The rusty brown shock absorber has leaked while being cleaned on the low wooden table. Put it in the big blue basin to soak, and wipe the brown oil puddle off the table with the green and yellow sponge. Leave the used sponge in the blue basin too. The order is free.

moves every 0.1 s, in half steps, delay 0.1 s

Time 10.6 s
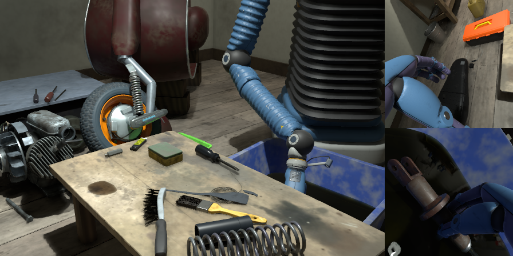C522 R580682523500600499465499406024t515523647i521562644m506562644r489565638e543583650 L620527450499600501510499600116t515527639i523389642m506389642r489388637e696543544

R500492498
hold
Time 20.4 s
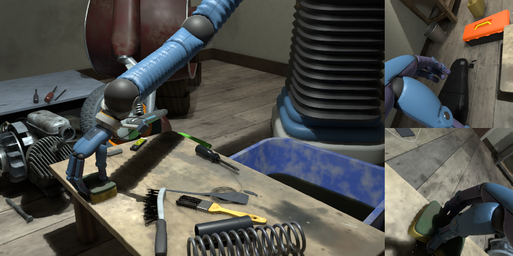C522 R439623472499600500423499437043t515508644i524567643m506565642r490563638e503546598 L620527450499600501510499600116t515527639i523389642m506389642r489388637e696543544

R545496545 L500494500
R541496543 L500498502
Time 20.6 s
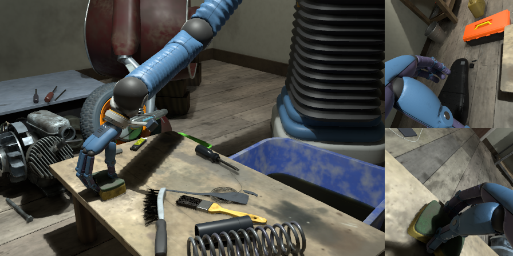C522 R444623476499600499423499436043t515508644i524567643m506565642r490563639e503550605 L621526450499600501510499600116t515527639i523389642m506389642r489388637e696543544

R534478534
R527448520
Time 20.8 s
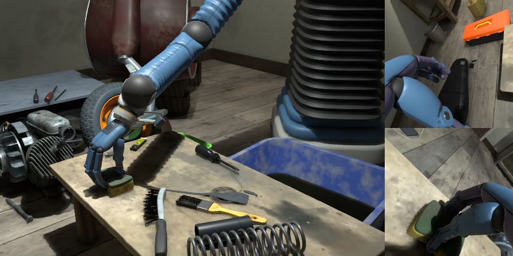C522 R448623480499600499423499436043t515508644i524567643m506565642r490563639e502553611 L620527450499600501510499600116t515527639i523389642m506389642r489388637e696543544

R525418512 L502496500
R533404514
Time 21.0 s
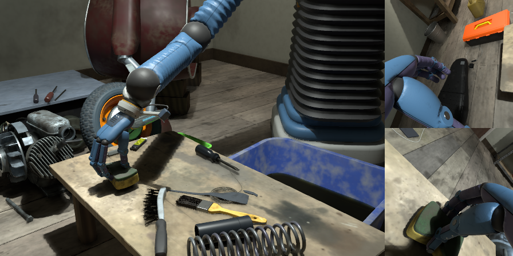C522 R451614482499600499423499437043t515508644i524567643m506565642r490563639e500554617 L620527450499600501510499600116t515527639i523389642m506389642r489388637e696543544

R551410522
R574428527e494508534 L502496502
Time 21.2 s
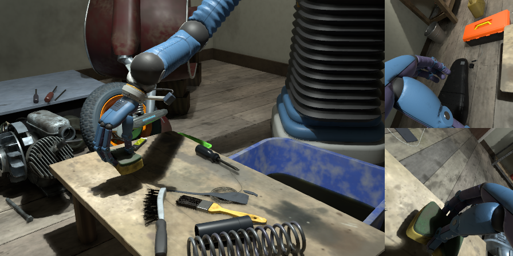C522 R454607483499600499423499437043t515508644i524567643m506565642r490563639e499553619 L620527450499600501510499600116t515527639i523389642m506389642r489388637e696543544

R592444533
R602458535
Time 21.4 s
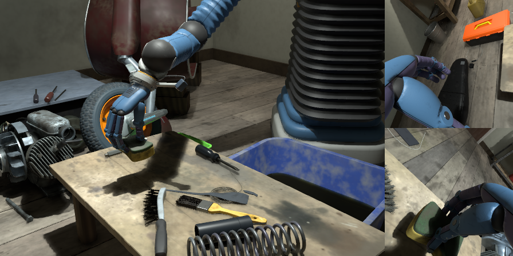C522 R463600486499600499423499437043t515508644i524567643m506565642r490563639e498554623 L621527450499600501510499600116t515527639i523389642m506389642r489388637e696543544

R590470530
R567480521
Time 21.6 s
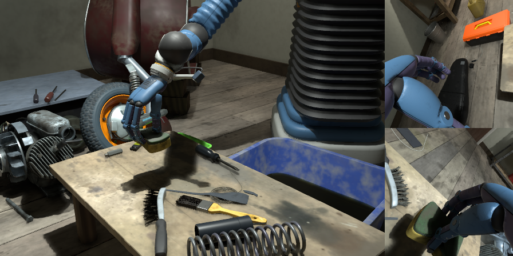C522 R475596491499600499423499437043t515508644i524567643m506565642r490563639e500557629 L621527450499600501510499600116t515527639i523389642m506389642r489388637e696543544

R539488513
hold
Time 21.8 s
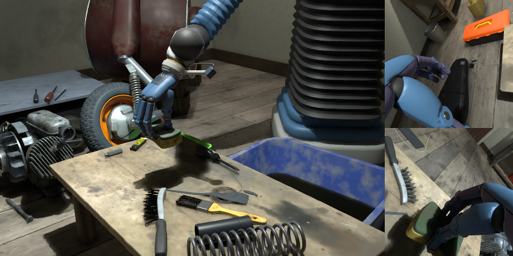C522 R479595492499600499423499437043t515508644i524567643m506565642r490563639e501558629 L620527450499600501510499600116t515527639i523389642m506389642r489388637e696543544

hold
hold
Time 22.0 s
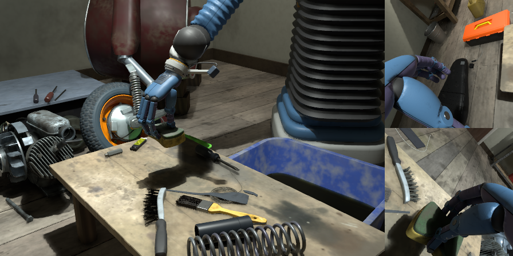C522 R480595492499600499423499437043t515508644i524567643m506565642r490563639e501559630 L620527450499600501510499600116t515527639i523389642m506389642r489388637e696543544

hold
hold
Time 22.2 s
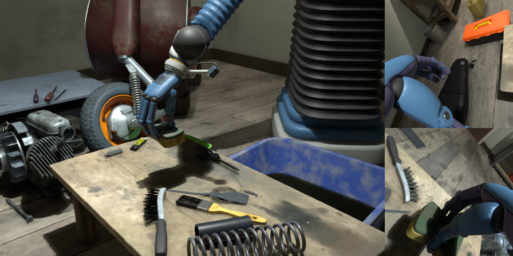C522 R480595492499600500423499436043t515508644i524567643m506565642r490563639e501559630 L620527450499600501510499600116t515527639i523389642m506389642r489388637e696543544

R502496502
R504496502
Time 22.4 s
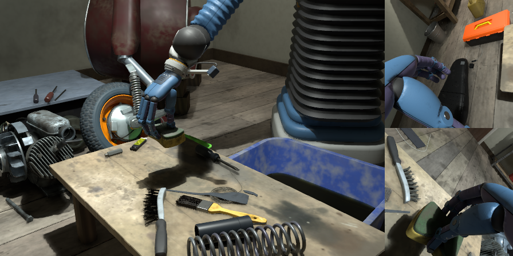C522 R480595492499600500423499436043t515508644i524567643m506565642r490563639e501559630 L620527450499600501510499600116t515527639i523389642m506389642r489388637e696543544

hold
hold
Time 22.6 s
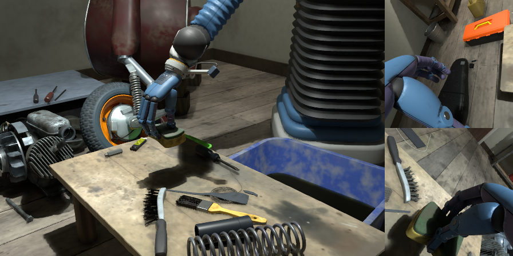C522 R480595492499600500423499436043t515508644i524567643m506565642r490563639e501559630 L620527450499600501510499600116t515527639i523389642m506389642r489388637e696543544

hold
R510494507
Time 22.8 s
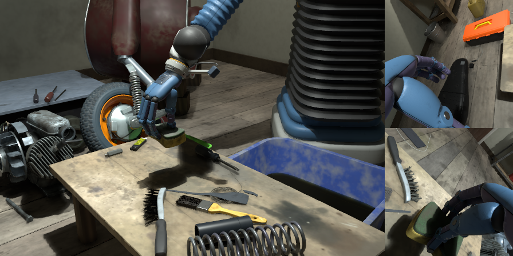C522 R481595492499600500423499436043t515508644i524567643m506565642r490563639e501559630 L620527450499600501510499600116t515527639i523389642m506389642r489388637e696543544

R525494516
R548496531
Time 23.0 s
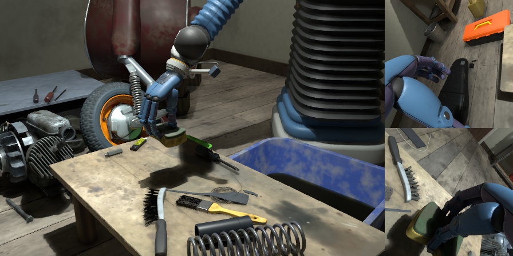C522 R482595493499600500423499436043t515508644i524567643m506565642r490563639e501559630 L620527450499600501510499600116t515527639i523389642m506389642r489388637e696543544

R569496545e513516537
R584498556e517520545
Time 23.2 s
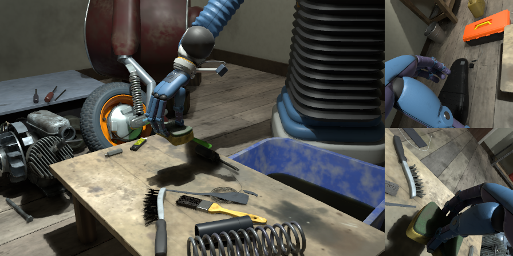C522 R488595497499600499423499436043t515508644i524567643m506565642r490563639e502560633 L620527450499600501510499600116t515527639i523389642m506389642r489388637e696543544

R592498559e523524546
R598500561e527526544
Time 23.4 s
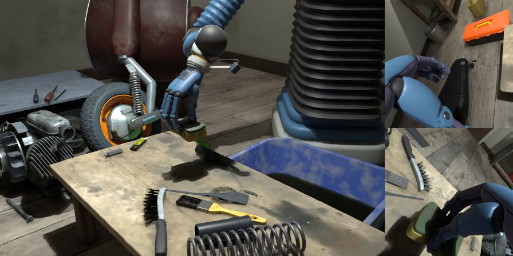C522 R497595503499600499423499436043t515508644i524567643m506565642r490563639e504562638 L620526450499600501510499600116t515527639i523389642m506389642r489388637e696543544

R596498561e529524542
R596500561e531524540
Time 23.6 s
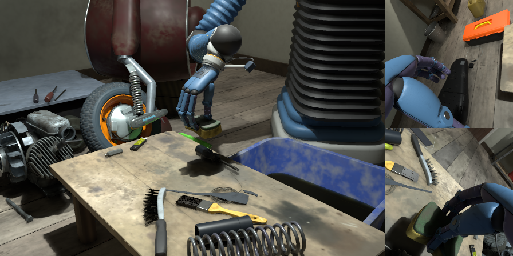C522 R507596510499600499423499437043t515508644i524567643m506565642r490563639e506565644 L621527450499600501510499600116t515527639i523389642m506389642r489388637e696543544

R596504561e533524538
R596508561e533524538
